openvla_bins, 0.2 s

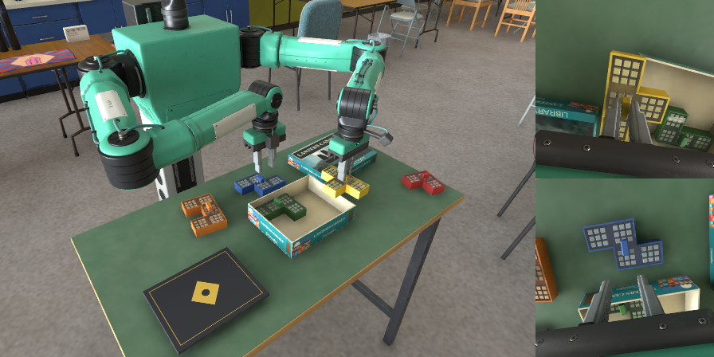R -8 -38 1031, 0 81 59, 80 -35 48, 35. L 208 -11 979, 0 81 59, -75 39 -54, 11. Base. Camera 681, 0 -81 -59

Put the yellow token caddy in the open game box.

119 123 149 127 128 130 82 105 137 120 128 136 133 0 128 128 128
